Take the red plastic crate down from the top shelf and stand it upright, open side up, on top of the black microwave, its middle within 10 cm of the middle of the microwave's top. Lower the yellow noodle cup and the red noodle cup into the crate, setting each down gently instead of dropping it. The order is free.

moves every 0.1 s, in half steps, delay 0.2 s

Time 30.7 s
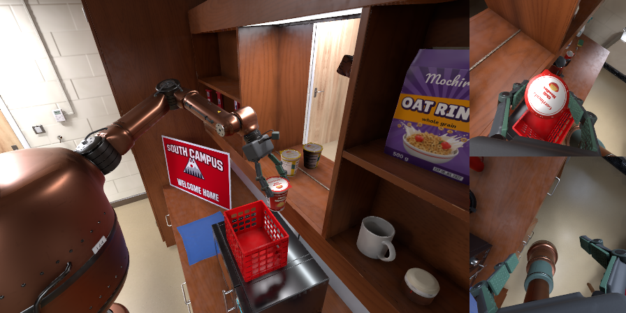C529 R460683244500600500463500407138e380599214 L525623409538584462429501430090e427552484

L433558463499546502500
L444570469499544502500
L463576480499536502500
L479570488502528501500
L491548495
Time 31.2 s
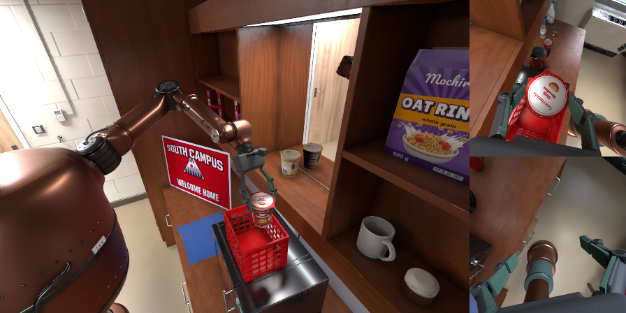C529 R460683244500600500463500407138e380599214 L511634401524584451410501457090e427553485

L496524500500508500500
L497506501500502500500
hold
hold
hold
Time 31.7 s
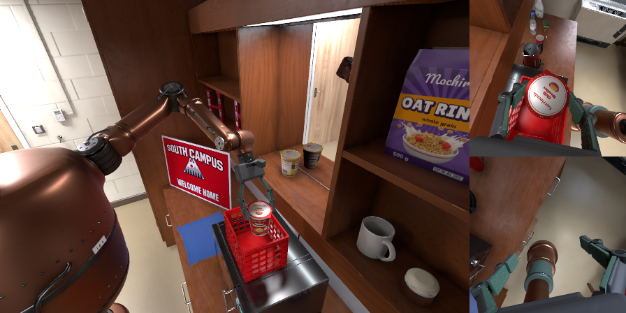C529 R460683244500600500463500407138e380599214 L509642400519584449406500466090e430554484

L500524500e508498493
L499550502
L499580502
L501596503
L503606504
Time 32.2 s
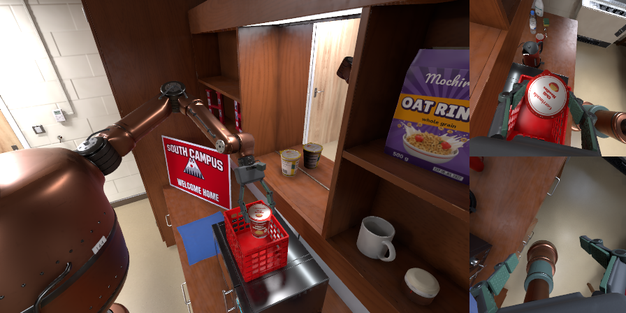C529 R460683244500600500463500407138e380599214 L509647400518584449406500466090e431554483

L502610501
L501610503e545530472
L499608502
L499604502
L499596502
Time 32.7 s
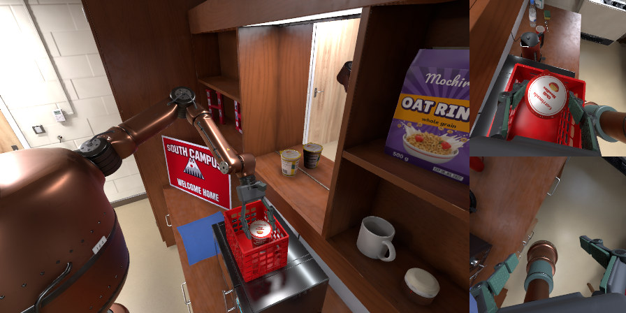C529 R460683244500600500463500407138e380599213 L510669400518584449406500466090e439560479

L499576502
L499558502
L497538501
L497528501
L497516501
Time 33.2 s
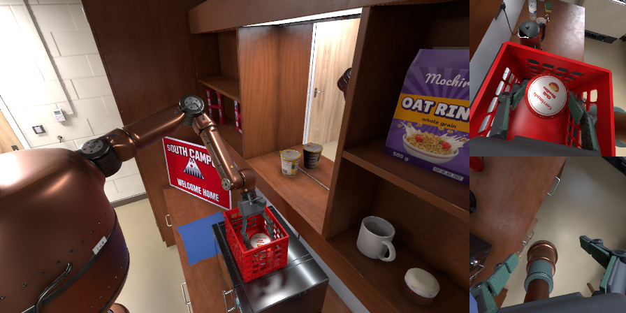C529 R460683244500600500463500407138e380599213 L510685401518584449406500466090e447567474

L500508500
hold
hold
L498502499500500500517
hold
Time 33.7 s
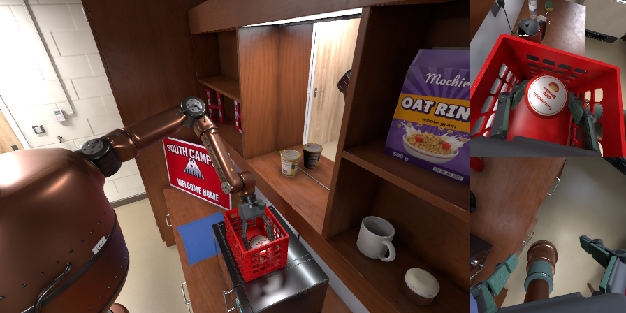C529 R460682244500600500463500407138e380599213 L510689401519584449406500466090e448569473

hold
hold
hold
hold
hold
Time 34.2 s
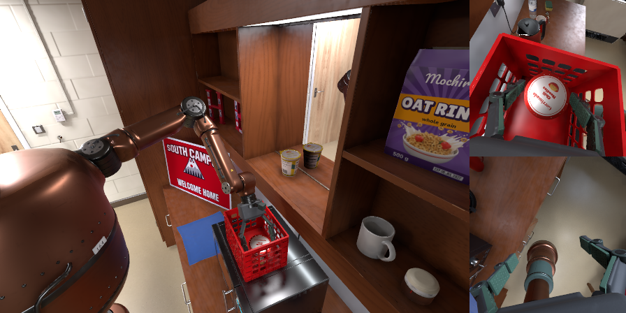C529 R460683244500600500463500407138e380599213 L510689400518584449406500466107e448569473

hold
L500474500
L500446500e483468511
L502410501502498501500
L502386501
L500372504502496501500
L501366514502494501500
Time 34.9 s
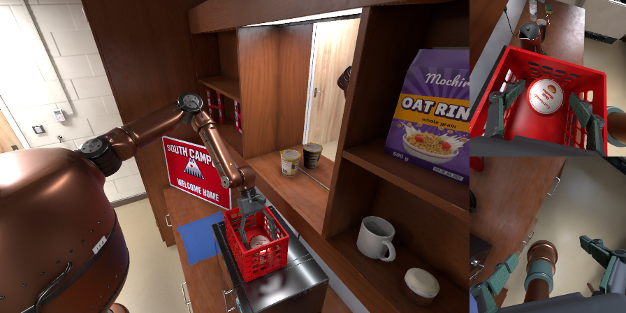C529 R460682244500600500463500407138e380599213 L510680401519584450406500466107e446565474

L510376540503482504500
L521388566505470507500
L529406592506460510500
L536418604508452511500
L538424613507450508500
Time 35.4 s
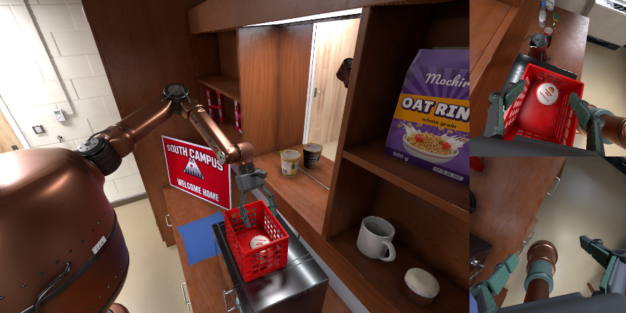C529 R460683244500600500463500407138e380599214 L512654408523586454411499455107e433557482

L539426615507448508500
L541426616506448506500
L539426615506448506500
L541428616507450504500
L542428614505450503500
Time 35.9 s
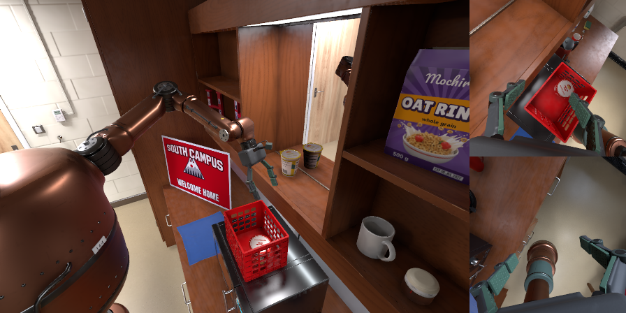C529 R460683244500600500463500407138e380599214 L520639431531589468433497426107e422554488

L544428615504450500500
L545430614503450499500
L547432613504450497500
L555438608504450497500
L572456590502458496500
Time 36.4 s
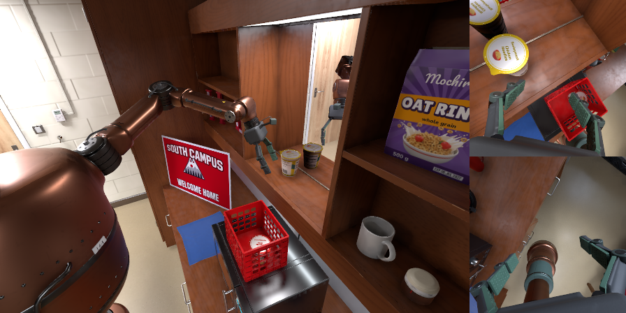C529 R460683244500600500463500407138e380599213 L527625452538590481460498409107e417554490

L585478565502466496500e559490468
L583498536
L569508515504488497500
L542510503
L519506499
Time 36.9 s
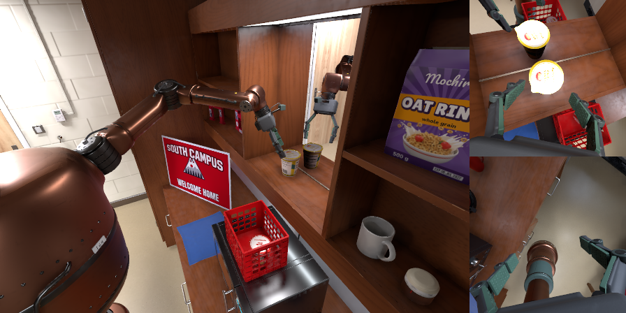C529 R460682244500600500463500407138e380599214 L543617470543590494487499401107e425552486

L505500498501500498500
hold
L500500500
hold
L504498502500496500517
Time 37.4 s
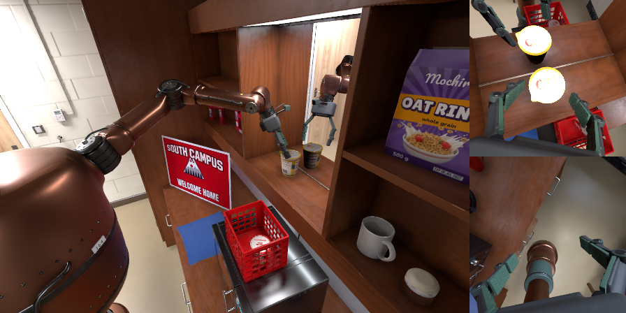C529 R460682244500600500463500407138e380599214 L547618470544590495489500401107e430552483

L508496507500488500500
L516504509501482498500
L524522506501482498500
L528538504501486498500
L529548502
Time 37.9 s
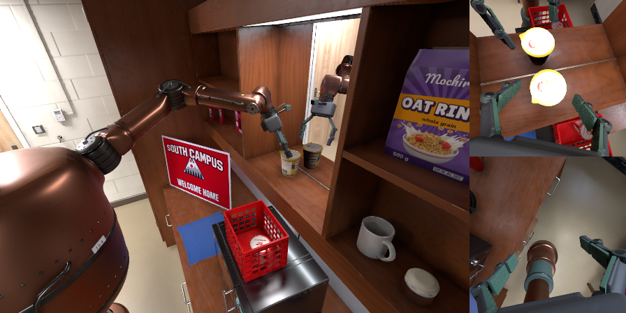C529 R460682244500600500463500407138e380599214 L548618471544590498494500400120e431552483

L521542503
hold
hold
hold
L498500499
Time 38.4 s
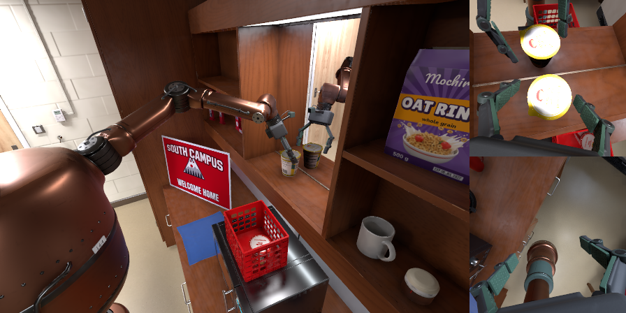C529 R460683244500600500463500407138e380599214 L553626472544590501500501400124e436554480

hold
hold
hold
L498498499500500500461
hold
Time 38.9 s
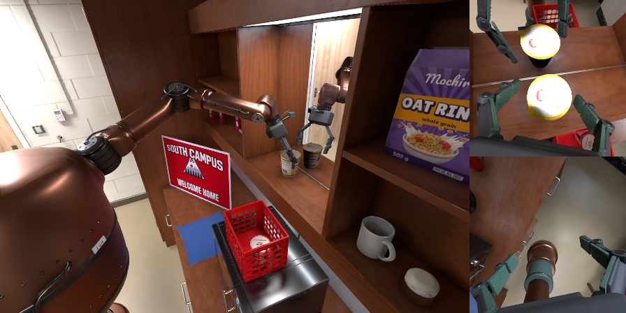C529 R460683244500600500463500407138e380599214 L554626472545589501500501400124e436554480

hold
hold
L500500500
hold
hold
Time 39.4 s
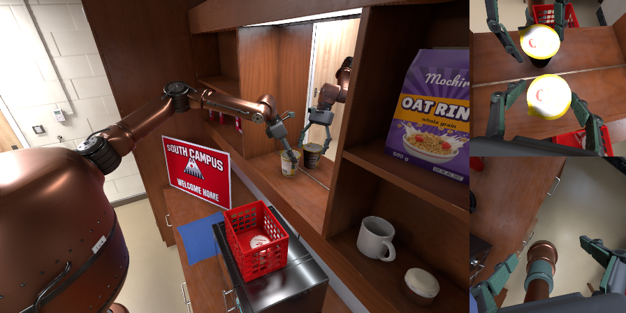C529 R460683244500600500463500407138e380599214 L553626472545589501500501400100e436554480

hold
hold
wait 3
L488478493500502500500
L473460483500508500500
L442452461498520499500
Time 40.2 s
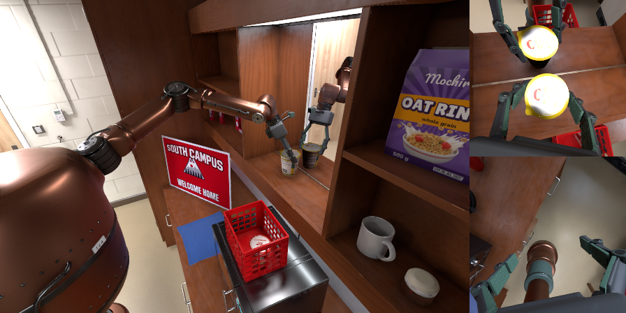C529 R460683244500600500463500407138e380599214 L553626472545589501500501400090e436554480

L412464440497532501500
L388480425497544501500
L381490418499548502500
L383496417499550502500
L392502418499550502500
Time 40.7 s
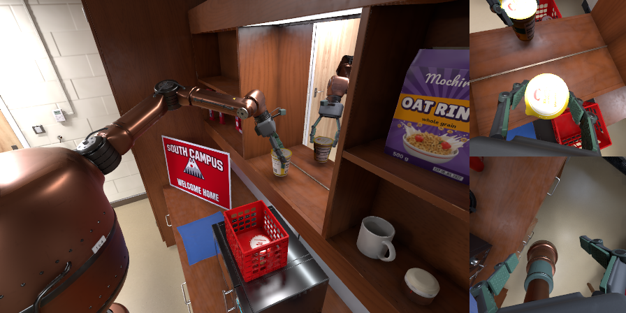C529 R460683244500600500463500407138e380599214 L541620463545589494485501401090e425553486

L406510421499552502500e448512524
L419516423498552504500
L432524428498552504500
L443528430499550502500
L446532432499550502500
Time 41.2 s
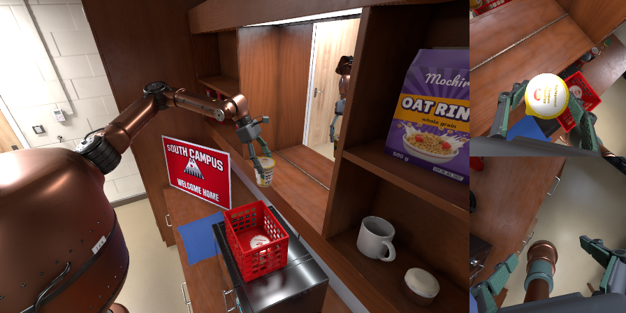C529 R460683244500600500463500407138e380599214 L519621445539589477448501414090e411554493

L446532429499550502500
L445530431498550499500
L445530431498550499500
L450542441500550500500
L459554450499546502500
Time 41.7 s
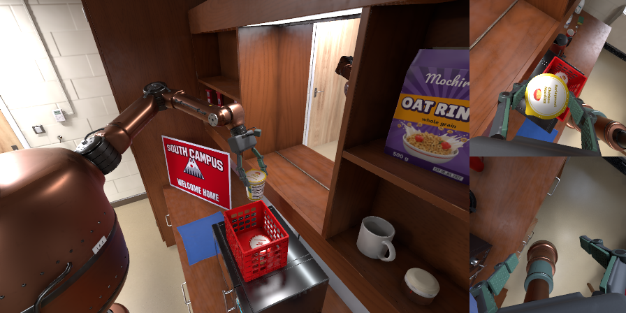C529 R460683244500600500463500407138e380599214 L508628431528590465421500438090e410555493

L474566468499540502500
L486566481500530500500
L495546493500518500500
L496522498
hold
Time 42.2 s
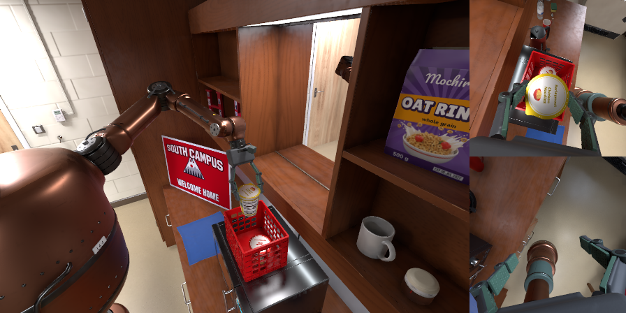C529 R460683244500600500463500407138e380599214 L502638423517589459407500462090e415554491

L497500501
hold
hold
hold
L499522502
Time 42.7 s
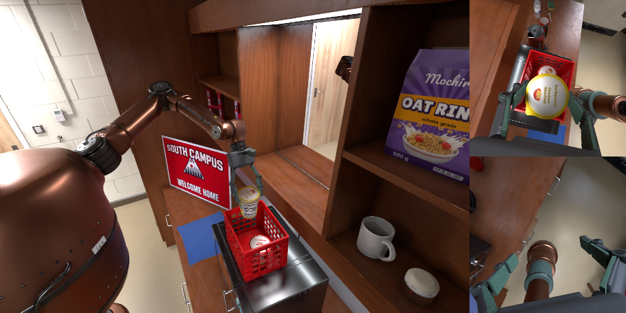C529 R460683244500600500463500407138e380599214 L501641423515589458406500465090e416554491

L498548504
L500580504
L501598503501500498500
L501606503
L498608504e547508478
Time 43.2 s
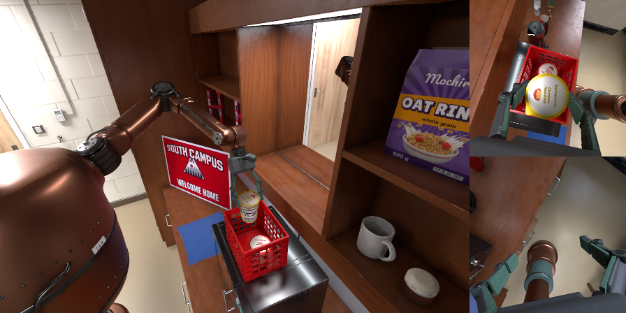C529 R460682244500600500463500407138e380599213 L501648423515590458406500465090e418555490

L499608502
L498606499
L498602499
L499596502
L499578502
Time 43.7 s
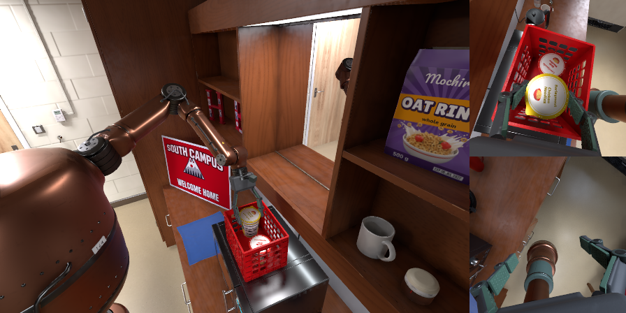C529 R460682244500600500463500407138e380599213 L502670423515589458406500466090e429557485

L499558502
L497540501
L497528501
hold
L500508500
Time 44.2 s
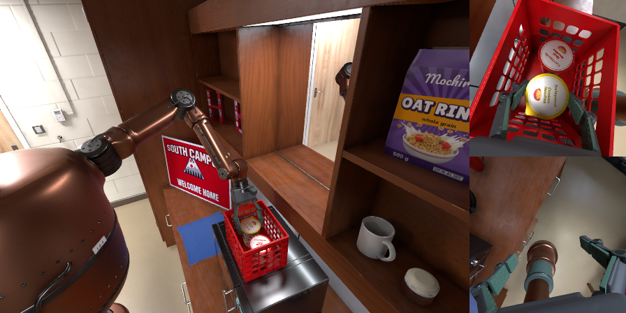C529 R460683244500600500463500407138e380599213 L502686423516590458406500466090e437562481

hold
hold
L500500500
hold
hold
hold
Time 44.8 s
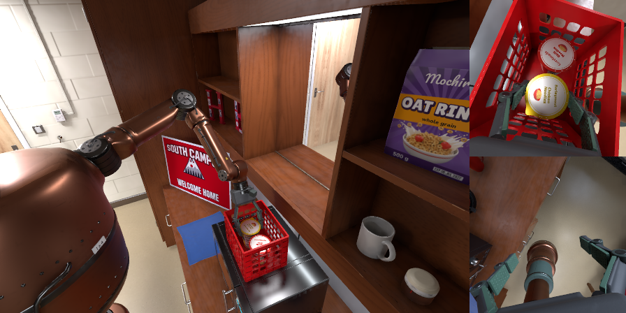C529 R460683244500600500463500407138e380599213 L501688423516590458406501465090e438563480

hold
hold
hold
hold
L500498500500500500517
L500500500
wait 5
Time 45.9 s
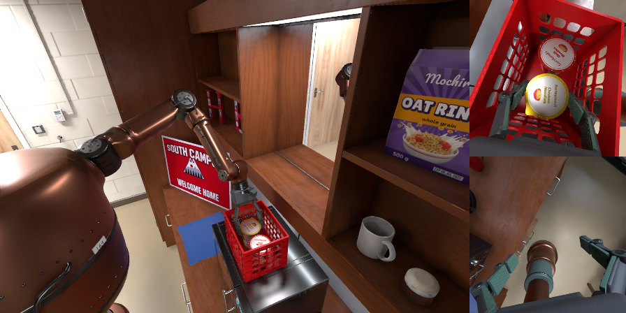C529 R460683244500600500463500407138e380599214 L502688423516590458406500466090e438563480

hold
hold
hold
L498474499
L497448501
L499412502
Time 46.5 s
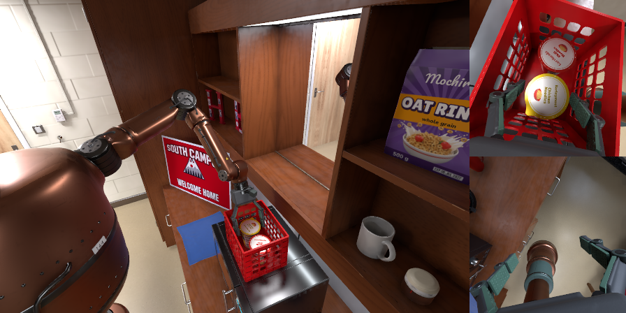C529 R460683244500600500463500407138e380599214 L502688423516590458406500465107e438563480

L496388500
L493370501
L484364505
L464372516
L440382526499502502500
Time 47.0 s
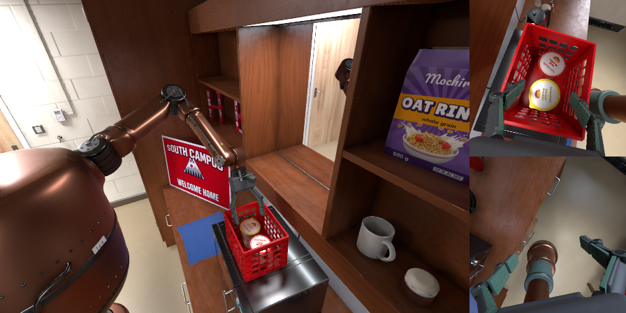C529 R460683244500600500463500407138e380599214 L501668424516590459406501465107e428558486

L417396534
L405404539e366512545
L404414538e367522539
L407422536
L422438530
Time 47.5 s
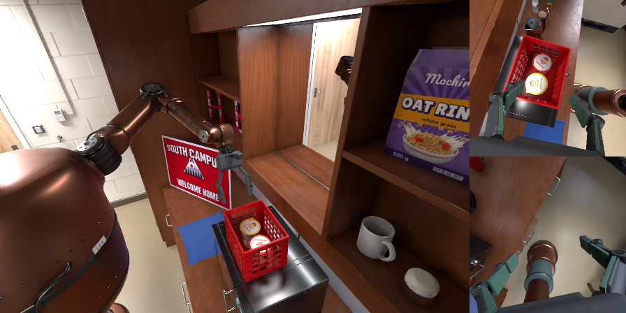C529 R460683244500600500463500407138e380599214 L487645430516590459406501466107e405556495

L441452524
L465472515
hold
hold
hold
